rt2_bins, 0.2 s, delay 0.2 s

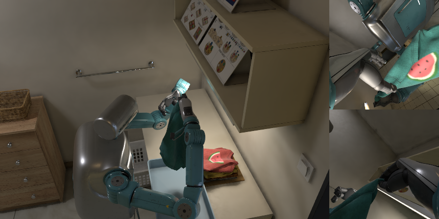R 410 -4 583, 6 91 -40, 3 40 91, 0, tips 15 41 123, 21 56 125, 5 55 124. L 394 91 467, 4 -100 0, 100 4 0, 78, tips 15 -1 124, 21 -93 125, 4 -93 125. Base. Camera 136 -1081 1378, 14 79 -60, 98 -20 -3

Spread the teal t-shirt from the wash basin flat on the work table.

0 125 128 128 127 126 138 255 128 128 128 128 128 128 128 128 128 127 127 127 128 128 125 53 128 128 128 128 129 128 128 128 128 128 128 128
